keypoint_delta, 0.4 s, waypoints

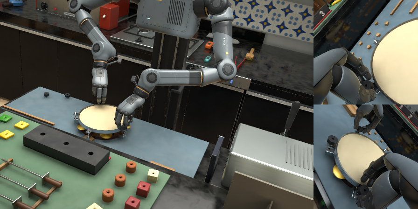R -153 732 1334, 0 100 1, 11 1 -99, 28, tips 16 24 123, 25 68 124, 6 68 125, -14 43 57. L -33 735 1139, 1 100 -1, 69 0 72, 21, tips 17 -26 124, 25 -63 125, 6 -65 124, -13 -40 67. Base. Camera 815, 7 48 88, 99 -14 0

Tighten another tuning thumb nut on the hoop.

R498500500471501492532501510t501498500i500502500m500502500r500497509 L501500501492500474506500527t500488497i500505498m500504498r500500495 B500500500
